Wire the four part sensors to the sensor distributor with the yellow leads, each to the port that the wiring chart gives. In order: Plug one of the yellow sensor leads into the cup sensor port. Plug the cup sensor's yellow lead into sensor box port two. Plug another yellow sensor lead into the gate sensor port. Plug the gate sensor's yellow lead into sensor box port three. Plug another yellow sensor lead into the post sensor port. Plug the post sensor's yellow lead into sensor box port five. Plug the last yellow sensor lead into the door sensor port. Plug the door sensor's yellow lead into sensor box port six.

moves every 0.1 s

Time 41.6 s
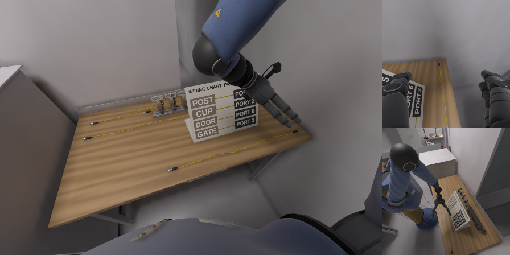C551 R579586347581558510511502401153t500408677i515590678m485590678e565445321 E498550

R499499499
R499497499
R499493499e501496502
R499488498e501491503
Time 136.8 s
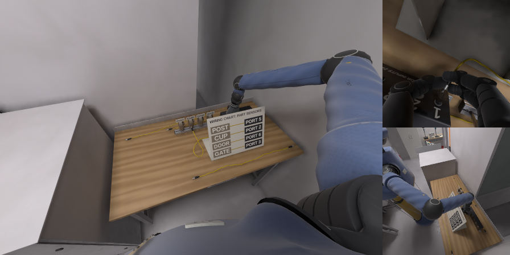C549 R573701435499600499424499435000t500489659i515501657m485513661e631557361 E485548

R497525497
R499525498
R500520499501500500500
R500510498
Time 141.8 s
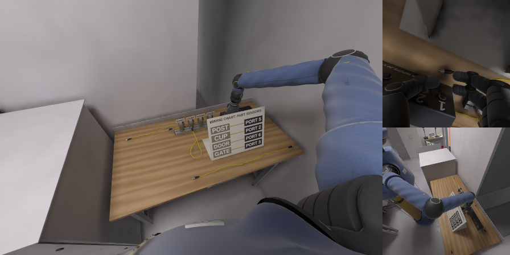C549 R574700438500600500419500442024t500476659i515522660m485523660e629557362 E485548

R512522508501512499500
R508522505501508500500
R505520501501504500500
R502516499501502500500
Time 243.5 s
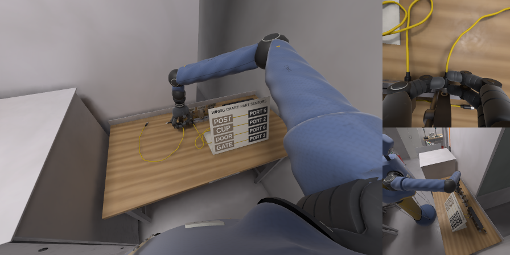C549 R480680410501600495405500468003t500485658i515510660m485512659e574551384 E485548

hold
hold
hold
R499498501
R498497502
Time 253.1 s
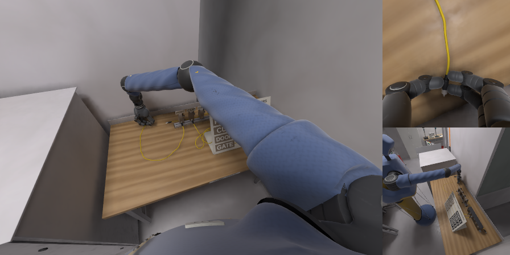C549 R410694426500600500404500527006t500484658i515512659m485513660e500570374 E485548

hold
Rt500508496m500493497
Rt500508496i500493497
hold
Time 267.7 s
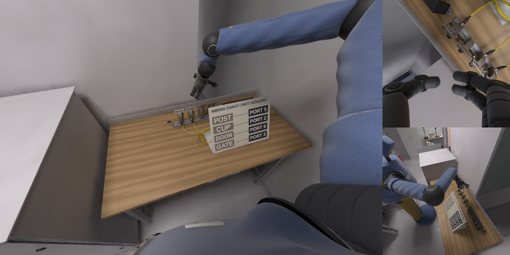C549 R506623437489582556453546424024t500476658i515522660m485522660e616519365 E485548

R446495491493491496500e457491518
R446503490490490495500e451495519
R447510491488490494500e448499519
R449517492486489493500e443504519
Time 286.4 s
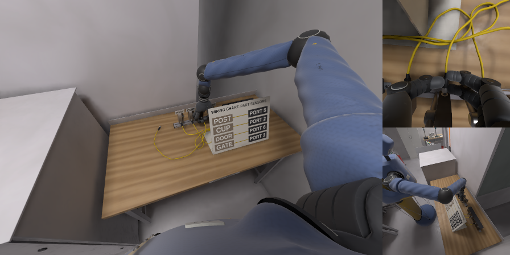C549 R518679423501600495405499469004t500485659i515509660m485513661e601546376 E485548

R498496504
R498496504t500512493i500490494m500489494
R498497505
R497497506
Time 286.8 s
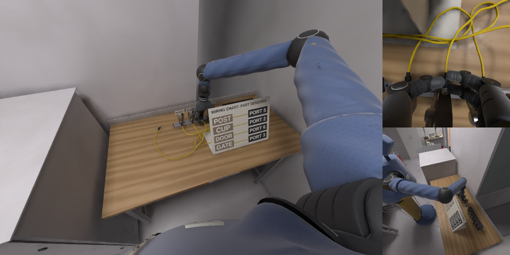C549 R518679424501600495405499469003t500485659i515509660m485513661e600546377 E485548

R497497506t500513492i500489494m500488493
R497497507
R497497507t500514491i500488493
R497497507
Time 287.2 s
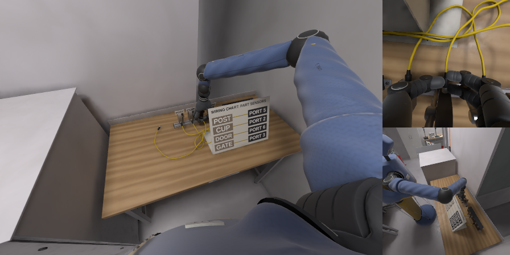C549 R518679425501600495405499468003t500485659i515509660m485513661e600547377 E485548

Rt500515491i500487493m500487493
R497497503
R498497501
R499497499499502499500
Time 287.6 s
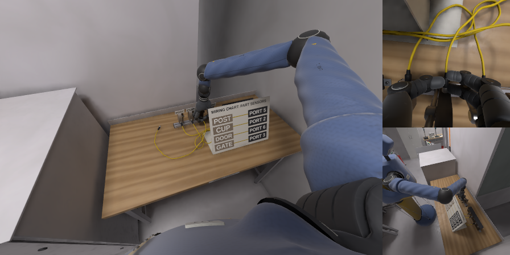C549 R518679425500600496405499468003t500486659i515509661m485513661e601547377 E485548

R499497497
R499497497
hold
hold
Rt500513491i500489493m500489493
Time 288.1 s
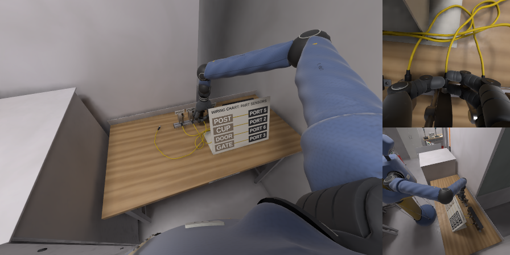C549 R518679424500600495405499468003t500485659i515509661m485512661e601546376 E485548

Rt500505496i500498497m500497496
Rt500495500i500508499m500505498
Rt500492501i500511499m500508499
Rt500491501i500512500m500509500
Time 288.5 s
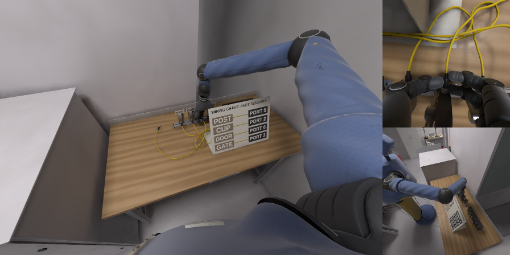C549 R518679424501600495405499468012t500482659i515515659m485516659e601546376 E485548

R499499499t500495500i500507501m500508501
Rt500499499
Rm500503500
hold
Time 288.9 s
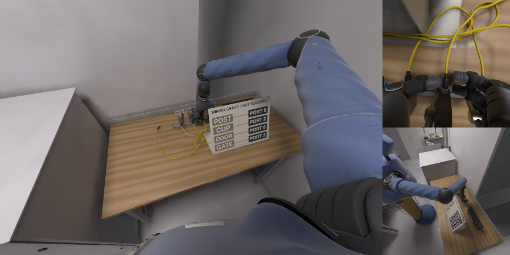C549 R518679424501600495405499469023t500477658i515522660m485524660e601546376 E485548

hold
Rm500499500
hold
Rm500498500
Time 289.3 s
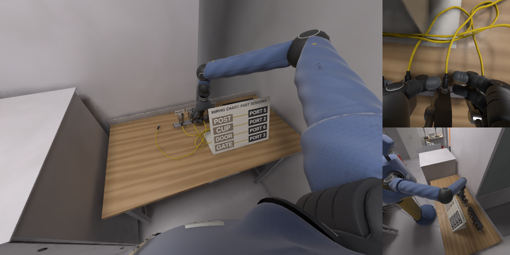C549 R518679424501600495405499469023t500477658i515522660m485523660e601546376 E485548

Rm500498500
hold
Rm500498500
hold
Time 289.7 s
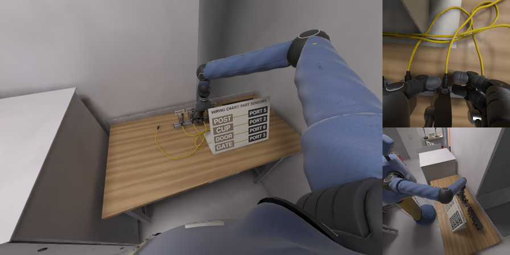C549 R518679424501600495405499469022t500477658i515522660m485522660e601546376 E485548

R500496499t500499500i500501500m500499500e496497501
R501485497498499499500m500501500
R502473495495498498500m500501500
R504469493491497496500
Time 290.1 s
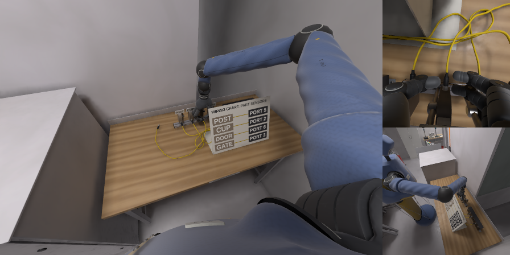C549 R519673423502600492406499467023t500477658i515522660m485522660e600542376 E485548

R503469492489496494500e476482506
R495470492492497495500e470473506
R484468492e476471503
R473467490504503500500e490478499
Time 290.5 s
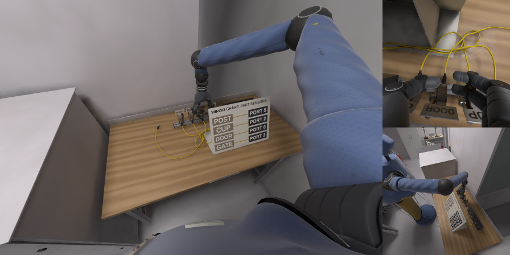C549 R517660419508598482407501463024t500476658i515522660m485522660e592531377 E485548

R465468490510506503500e500486497
R461471491513508505500e506490496
R460474493514509506500e504492497
R459477494514509507500e503495498
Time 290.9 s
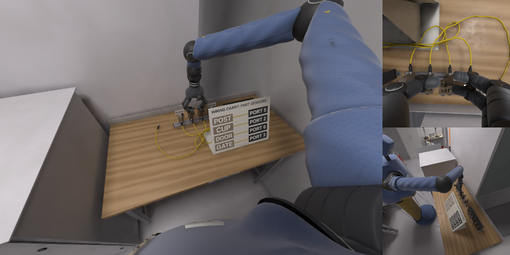C549 R501647417501600500403501475024t500476658i515522660m485522660e593524376 E485548

R457479494514510508500e498497500
R455483493513511508500e493499502
R453487492512511509500e487502504
R450494492510511509500e480507507
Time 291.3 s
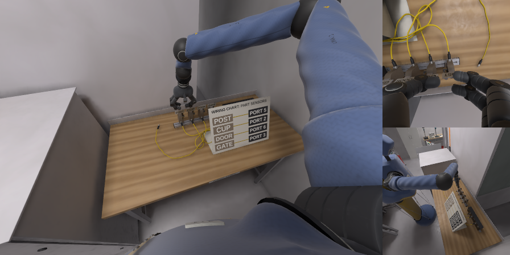C549 R481640415492598520401493490024t500476658i515522660m485522660e588522377 E485548

R449500493507512508500e472512510
R449509495503511506500e464514511
R450517498499510504500e457517511
R453524501494508501500e450522511
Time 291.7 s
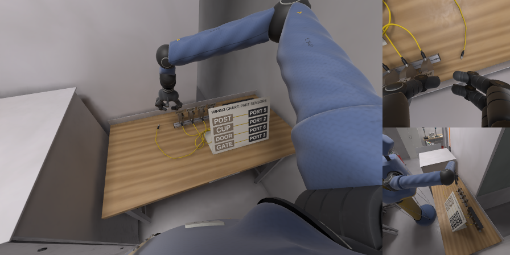C549 R459644414487596526401485507024t500476658i515522660m485522660e571527381 E485548

R456529503490506498500e447524509
R460532506488505496500
R464535508488504495500
R470537509489503495500
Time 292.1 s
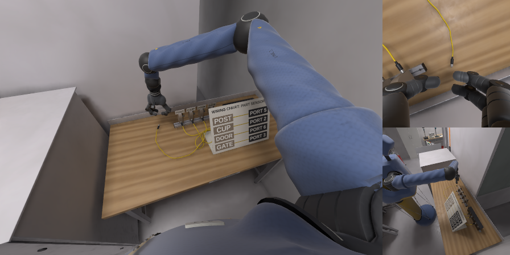C549 R442659416494599509402493517024t500476658i515523660m485522660e547538384 E485548

R478537508492503496500
R488532508496502497500e467525498
R497524506498501498500e479518498
R500512502500501499500e490510499
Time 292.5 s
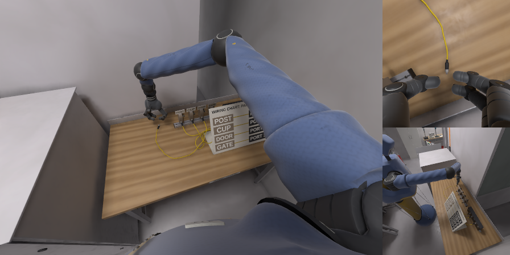C549 R436673420500600499402500521024t500476658i515523660m485522660e532548383 E485548

hold
hold
R499498499
hold
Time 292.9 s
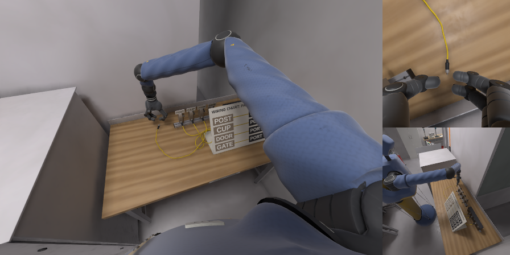C549 R436674420500600500402500521024t500476658i515523660m485522660e531549384 E485548

hold
R499499499
R499499499
hold
R500499499
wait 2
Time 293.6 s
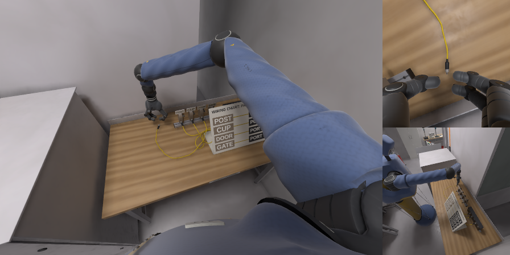C549 R436674421500600500402500521024t500476658i515523660m485522660e531549384 E485548

R498504496500499500500
R498513492500498500500
R498521490500498500500
R497524490500498500500
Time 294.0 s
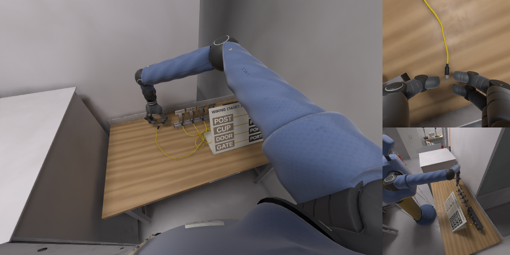C549 R436681418500600500402500519024t500476658i515523660m485522660e531552384 E485548

R498522492500498500500
R499519494
R499514496
R499510497e494506499
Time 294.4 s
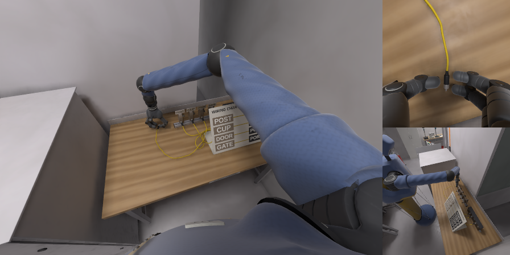C549 R435690416500600500402500517024t500476658i515523660m485522660e529558383 E485548

R499508498e494505499
R500506499
R500505499
R500503499
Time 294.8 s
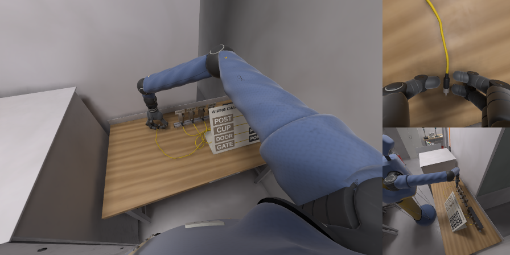C549 R435693416500600500402500517024t500476658i515522660m485522660e528560383 E485548

R500502499
hold
R500501499
hold
Rm500501501
hold
Rt500499501
hold
R500500499t500500501i500500501m500500501
Rt500505501i500496501m500496501
Rt500505500
